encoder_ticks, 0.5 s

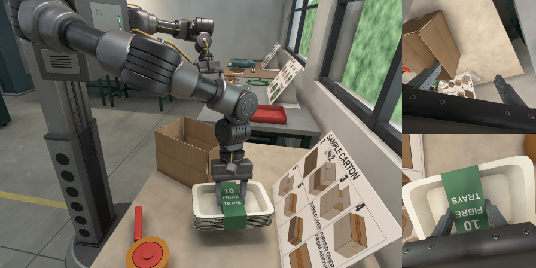R joints 78 26 -109 64 -69 -10 28, 599 -339 118, 5 -20 -98, -98 -21 -1, 60. L joints 76 46 -75 123 -72 -14 106, 494 183 302, 27 -38 -88, 82 57 0, 109. Torso joints 856. Base. Camera 571 -858 589, -11 89 -45, 99 13 2
2940,2347,811,2781,1259,1931,2370,60,2915,2575,1192,3448,1227,1883,3256,109,856,0,0,2048

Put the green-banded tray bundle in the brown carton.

3027,2379,801,2932,1262,1945,2254,56,2914,2576,1191,3450,1227,1882,3256,109,857,0,0,2048
